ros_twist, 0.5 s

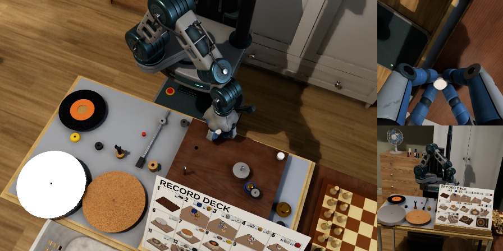R 316 232 832, 0 0 -100, 98 -22 0, 18, tips 0 -18 156, 19 0 157, 0 19 157, -19 0 157. Base. Camera 907 370 2053, -41 -18 -89, -42 91 1

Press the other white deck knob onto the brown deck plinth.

twist: {linear: {x: 0.000, y: 0.000, z: 0.028}, angular: {x: 0.00, y: 0.00, z: 0.00}}
gripper: {position: 0.029}
thumb: {thumb_x: 0.000, thumb_y: -0.022, thumb_z: 0.005}
index: {index_x: 0.031, index_y: 0.000, index_z: 0.009}
middle: {middle_x: 0.000, middle_y: 0.031, middle_z: 0.009}
ring: {ring_x: -0.030, ring_y: 0.000, ring_z: 0.009}
cmd_vel: {linear: {x: 0.000, y: 0.000}, angular: {z: 0.000}}
